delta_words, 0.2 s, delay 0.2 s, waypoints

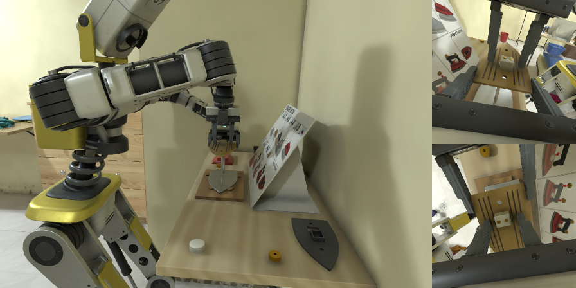R 29 211 891, 1 99 10, 100 0 -9, 45. L 31 233 931, -8 21 -98, -100 0 8, 90. Base. Camera 363, 0 24 97, 100 -2 0

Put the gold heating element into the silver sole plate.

R down 3 cw 1 L right 1 tipaway 0 close 3 B500500500
